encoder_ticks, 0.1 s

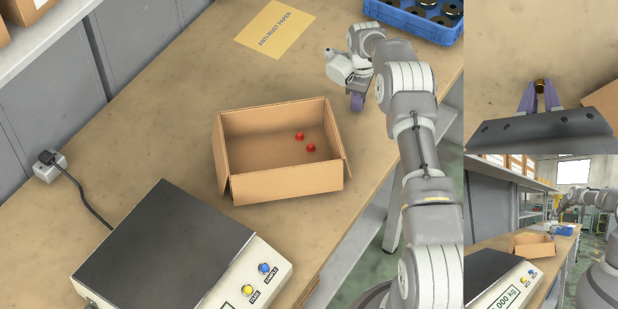R joints 9 76 7 48 -7 57 -62, 691 -69 17, 0 0 -100, -85 52 0, 18. Torso joints 205. Camera -464 341 1389, 61 -4 -79, -16 -98 -7
2146,2912,2122,2589,1964,2692,1346,18,205

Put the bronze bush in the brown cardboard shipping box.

2147,2898,2122,2604,1965,2692,1347,0,205
